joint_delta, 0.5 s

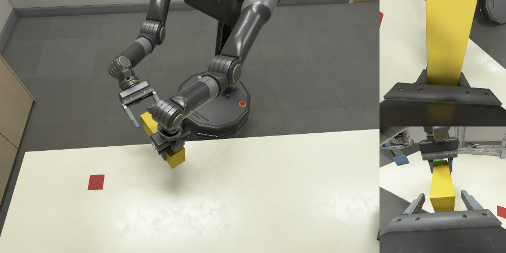R joints 55 -14 54 52 -64 -58, 676 188 924, 24 90 -37, 97 -26 0, 92. L joints 67 22 39 18 -108 -107, 711 324 898, 0 0 -100, -97 26 0, 54. Torso joints 629. Camera 978 628 1666, -41 -35 -84, -65 76 0

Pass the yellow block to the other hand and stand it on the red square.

R495499511495494506500 L498501505503496501490
